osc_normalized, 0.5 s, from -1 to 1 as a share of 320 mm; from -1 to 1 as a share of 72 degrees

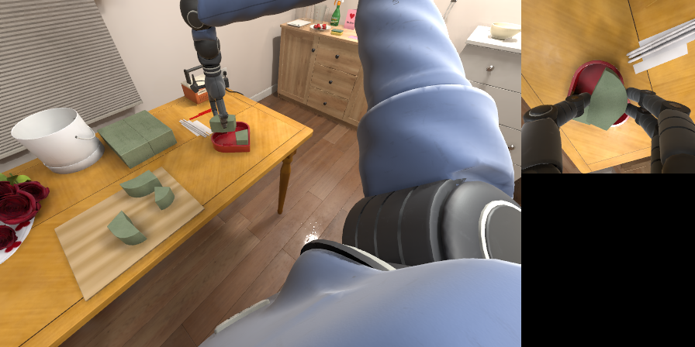R 786 -357 874, 0 -2 -100, 96 -27 0, 55, tips 0 -39 176, 15 38 178, -15 39 178. Camera 119 -53 1344, 53 -40 -75, -60 -80 0

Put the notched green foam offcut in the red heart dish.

[-0.006, 0.001, -0.056, 0.000, 0.002, -0.007, 0.47, 0.000, 0.000, 0.000, 0.000, 0.000, 0.000, 0.000, 0.000, 0.000]
